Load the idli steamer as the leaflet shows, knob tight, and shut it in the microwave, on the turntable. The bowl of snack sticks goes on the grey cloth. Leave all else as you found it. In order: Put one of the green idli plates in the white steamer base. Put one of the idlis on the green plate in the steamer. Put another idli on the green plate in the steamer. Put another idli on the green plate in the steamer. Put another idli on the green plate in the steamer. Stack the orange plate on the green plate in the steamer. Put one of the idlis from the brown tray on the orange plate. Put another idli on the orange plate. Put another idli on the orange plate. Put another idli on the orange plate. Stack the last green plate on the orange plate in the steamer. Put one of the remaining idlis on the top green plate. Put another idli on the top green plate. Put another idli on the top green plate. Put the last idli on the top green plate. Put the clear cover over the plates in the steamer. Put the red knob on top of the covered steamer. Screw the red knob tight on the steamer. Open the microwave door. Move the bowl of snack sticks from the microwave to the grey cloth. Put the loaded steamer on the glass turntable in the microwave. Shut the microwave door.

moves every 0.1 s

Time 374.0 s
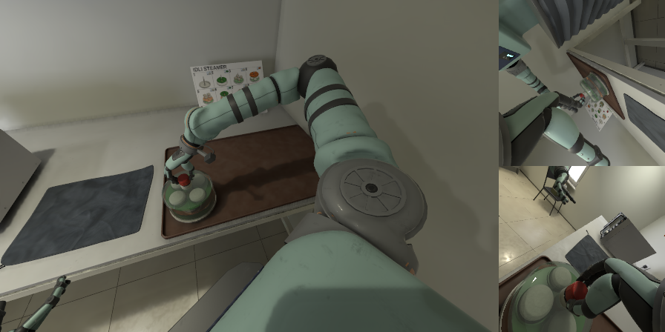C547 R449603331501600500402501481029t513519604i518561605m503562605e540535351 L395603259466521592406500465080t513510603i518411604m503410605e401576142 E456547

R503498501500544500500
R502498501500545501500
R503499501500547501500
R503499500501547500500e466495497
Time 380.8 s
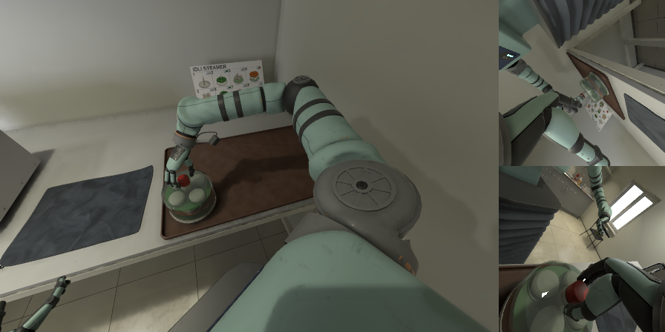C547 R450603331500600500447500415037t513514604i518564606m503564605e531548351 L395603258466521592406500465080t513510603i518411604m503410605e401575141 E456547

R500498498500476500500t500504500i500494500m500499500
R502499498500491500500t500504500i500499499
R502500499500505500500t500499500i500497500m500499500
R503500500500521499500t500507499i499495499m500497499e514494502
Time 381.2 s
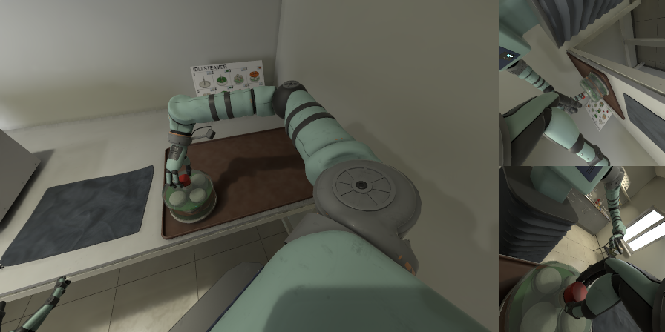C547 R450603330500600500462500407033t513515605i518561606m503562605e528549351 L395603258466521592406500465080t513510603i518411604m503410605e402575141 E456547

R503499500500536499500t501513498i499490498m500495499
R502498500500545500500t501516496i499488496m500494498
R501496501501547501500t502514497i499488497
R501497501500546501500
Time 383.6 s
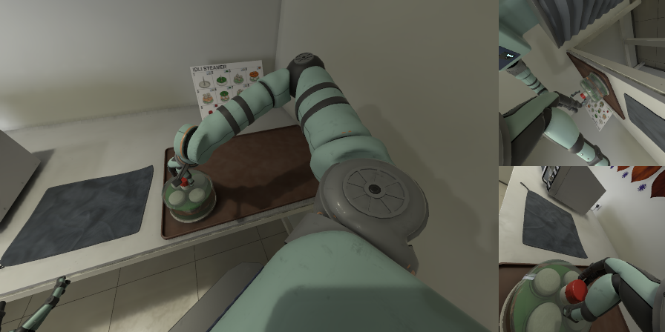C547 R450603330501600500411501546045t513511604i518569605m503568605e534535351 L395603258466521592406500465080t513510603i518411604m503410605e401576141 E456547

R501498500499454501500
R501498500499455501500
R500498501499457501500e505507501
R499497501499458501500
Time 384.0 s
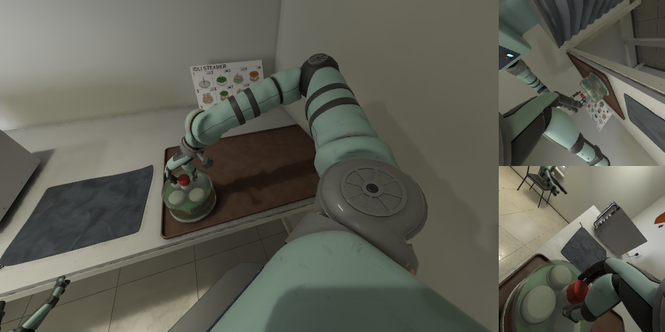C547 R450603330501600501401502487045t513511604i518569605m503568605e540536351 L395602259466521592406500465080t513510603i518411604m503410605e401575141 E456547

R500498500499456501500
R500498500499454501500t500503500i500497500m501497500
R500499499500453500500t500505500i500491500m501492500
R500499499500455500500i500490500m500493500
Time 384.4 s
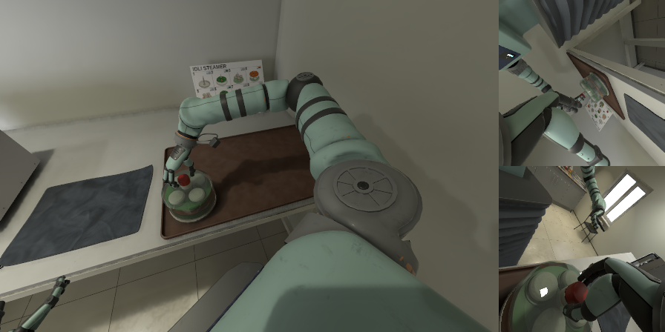C547 R450603331500600501431501427043t513512604i518568605m503567605e533546352 L395602258466521592406500465080t513510603i518411604m503410605e401575141 E456547

R500499499499467500500t500504500i500495500m500495500
R501499499500481500500t500504500i500496500m500496500
R502498499501491500500t500499500i500499500m500499500
Rt500505499i500496499m500499499
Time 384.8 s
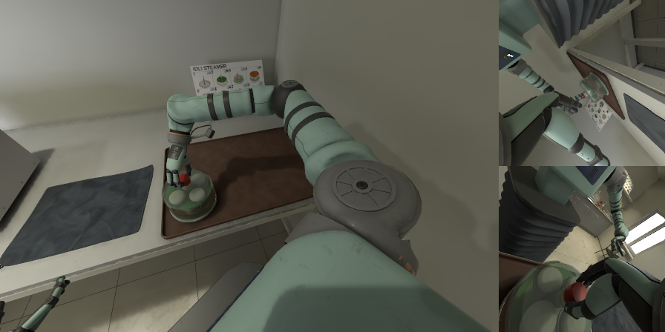C547 R450603330499600500468500405032t513515605i518560605m504560605e527549351 L395602258466521592406500465080t513510603i518411604m503410605e402575141 E456547

Rt500512498i500493499m500497499
Rt500517497i500491498m500496499
R501499500500501500500t501515497m500495499
R501500499500506500500t500511498i499493498
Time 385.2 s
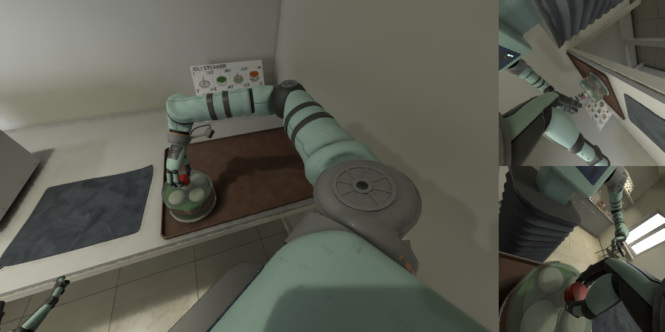C547 R450603330500600501469500405029t513517604i518559605m503560605e526549351 L395602258466521592406500465080t513510603i518411604m503410605e401575141 E456547

R501500499500514500500
R501500500500527500500t501512498i499493499
R501500500500540500500t501514497i500492498m500495499e527486502
R502499500500546500500t501516497i500490498m500494499
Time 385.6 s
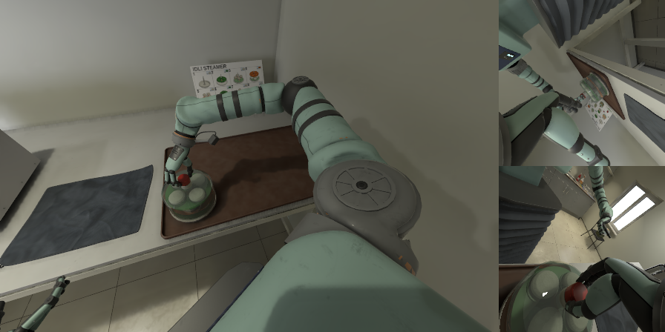C547 R449603330500600501441501419029t513517604i518559605m503559605e534546352 L395602258466521592406500465080t513510603i518411604m503410605e401575141 E456547

R502499501499547500500t501516496
R502500501499545501500m501493498
R503500501500543501500
R504500500500543500500
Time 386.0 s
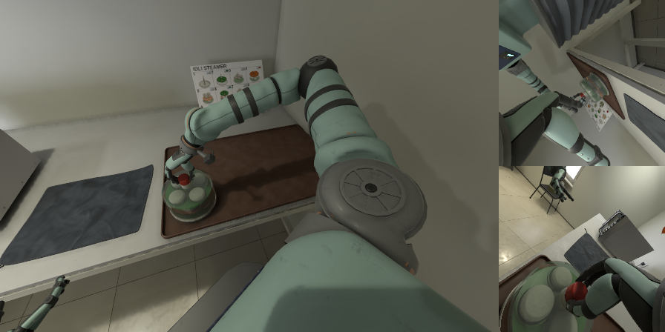C547 R449603331501600500401501484029t513519604i519559605m504561606e540535351 L395602259466521592406500465080t513510603i518411604m503410605e401575142 E456547

R503500501500544500500t502514497i499488497
R503499501500546500500
R504499501500547500500
R503499500500547500500
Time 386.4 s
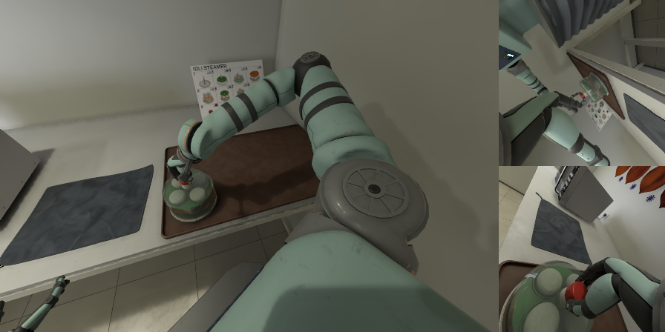C547 R450603331500600499414501551029t514519604i519560605m504561605e534534351 L396602258466521592406500465080t513510603i518411604m503410605e402575141 E456547

R503500500501548500500t501512497i498489497m500492498
R503500500501548500500t500506499i499495499m500497499
R503500500501547499500t499500500i500501500m500501500e453481485
R504500500501537499500t499499500
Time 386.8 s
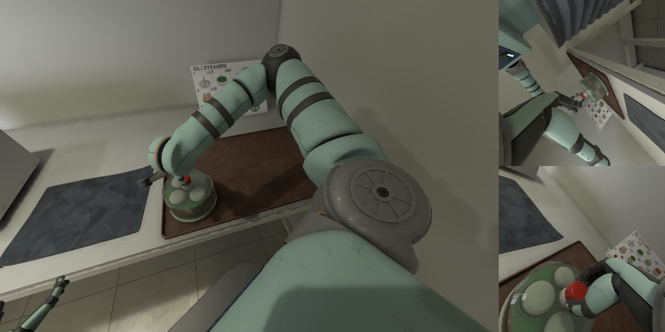C547 R450603331499600499469501595030t515518604i519561605m504562605e516529346 L396602258466521592406500465080t513510603i518411604m503410605e402575141 E456547

R504499500501523499500t499498500i500501500m500502500
R504498500500507499500t499498500i500501500m500502500
R503498500500494500500t499496500i500503500m500504500
R502499500500476500500t499494500i499506500m500506500
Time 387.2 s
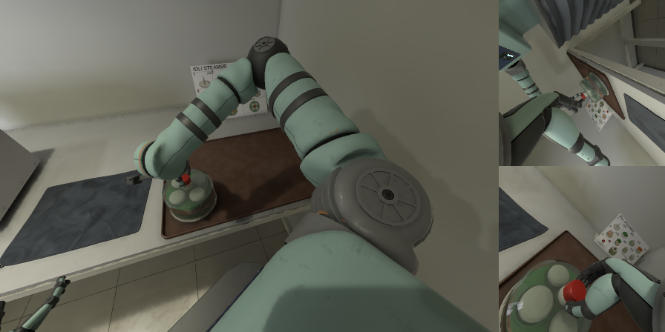C547 R450603331499600499483501599036t514516604i519564606m504564606e512527345 L396602258466521592406500465080t513510603i518411604m503410605e402575141 E456547

R501499499500459500500i498507499
R501499500500450500500i499504500
R502499500500448501500t500498500i499500500
R503499500500448501500
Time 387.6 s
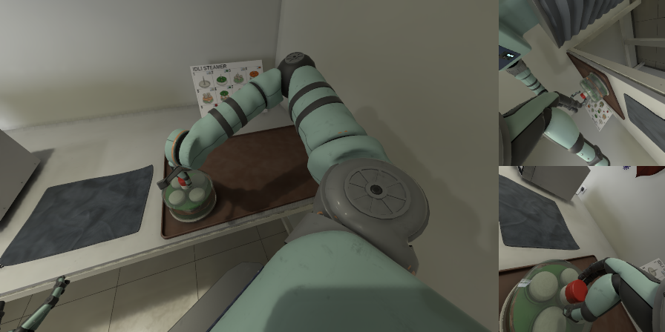C547 R450603330501600499424501565046t513511604i518570605m504569606e530535350 L395602258466521592406500465080t513510603i518411604m503410605e401575141 E456547

R503499500500448501500e534501501
R501498500500449501500
R500498501500453501500
R499498501499456501500e504508501
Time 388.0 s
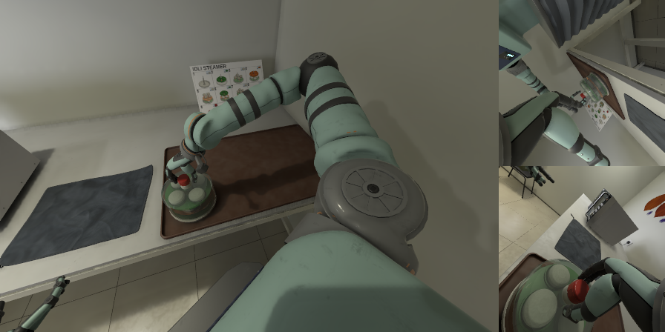C547 R450603330502600500400502503046t513510604i517569606m504569605e539535350 L395602258466521592406500465080t513510603i518411604m503410605e401575141 E456547

R500498501499454501500e500525504
R500498501499451501500
R501497500499449501500
R501500498499448501500t500504500i500496500m500496500
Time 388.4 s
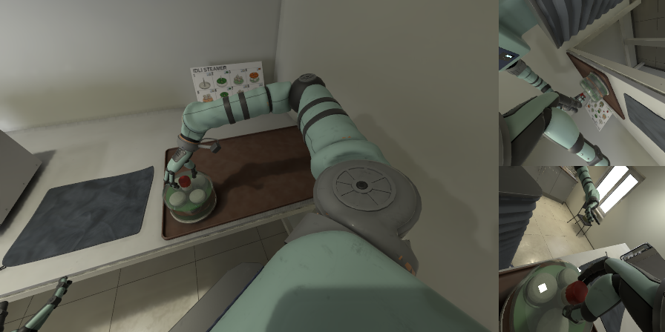C547 R450605331501600501430501429046t513510604i517569606m504569605e535547352 L395604259466521592406500465080t513510603i518411604m503410605e401576141 E456547

R500498498500448500500t500506500i500491500m500490500
R499498499500453500500i500490500m500492500
R499498499500467500500t500504500i500494500m500494500
R501499499501482499500t500504500i500497500m500496500
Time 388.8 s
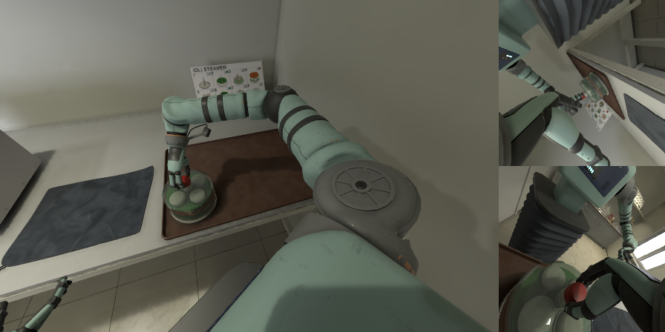C547 R450604331499600500489499401033t513515604i517560606m504561606e522552350 L395604258466521592406500465080t513510603i518411604m503410605e402576141 E456547

R502499499501493499500t500503499i500497499m500499499
Rt500509499i500493499m500498499
R502499500500500500500t500515497i500490497m500496498
Rt500516497
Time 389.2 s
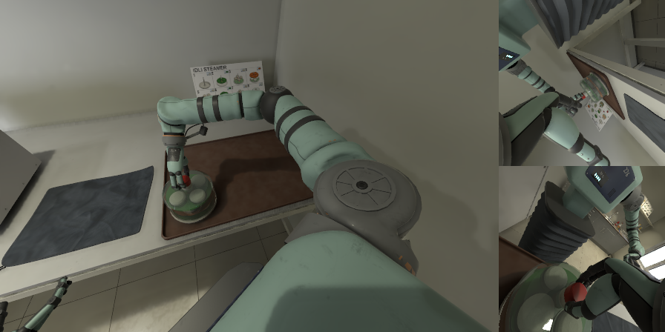C547 R450605330500600500496500400030t513516604i518558605m504559605e519552350 L395604258466521592406500465080t513510603i518411604m503410605e402576141 E456547

R501498500500502500500t501521495i500487496m500493498
R501498500500507500500t502531489i499480493m500490497
R501498500500515500500
R502498500500527500500t503533488i499478492m500488496
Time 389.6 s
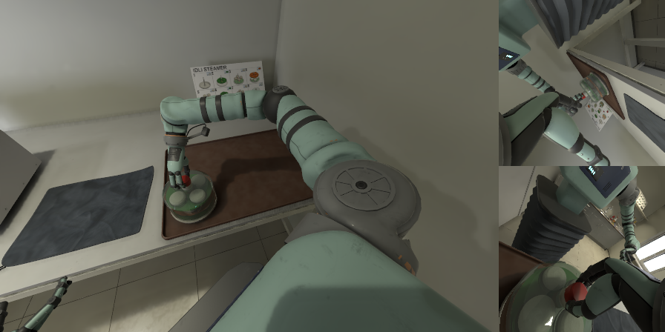C547 R450605331500600500488500401028t513518604i518558605m503559605e522552350 L395604258466521592406500465080t513510603i518411604m503410605e402576141 E456547

R502498499500537500500t503532488
R501498499500542501500i499477492
R501498500500544501500e532485502
R502498500500541501500
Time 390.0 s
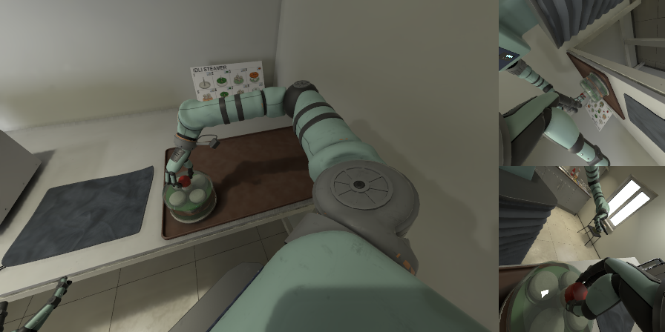C547 R449605330500600501430501429028t512518604i517558605m503559605e535548352 L395603258466521592406500465080t513510603i518411604m503410605e401576141 E456547

R502499500500536501500
R502498500500529501500
R502498501499525500500
R503498501499523500500
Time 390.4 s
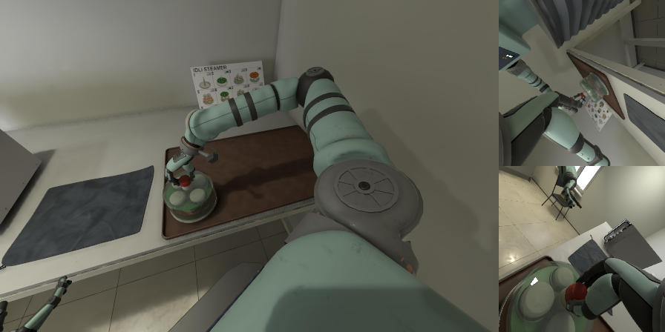C547 R449604331500600500405500469028t513518604i517558605m502559605e541541352 L395603259466521592406500465080t513510603i518411604m503410605e402576141 E456547

R503498501500522500500
R503499501501523500500
R503499500501523500500
R503499500500523500500
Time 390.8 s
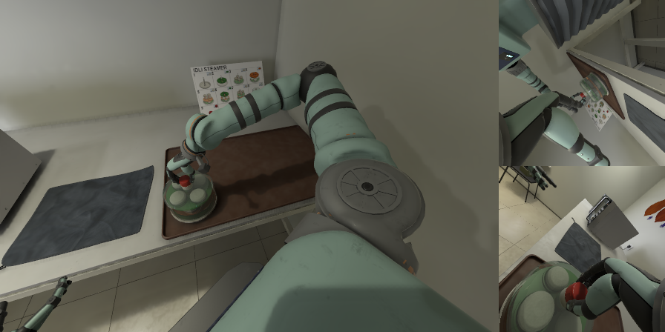C547 R449604331500600500400500503027t512518604i517558605m502559605e541539351 L395603259466521592406500465080t513510603i518411604m503410605e402576141 E456547

R503498500500523500500
R503498499501523500500
R503498499501523500500
R502498499500523500500
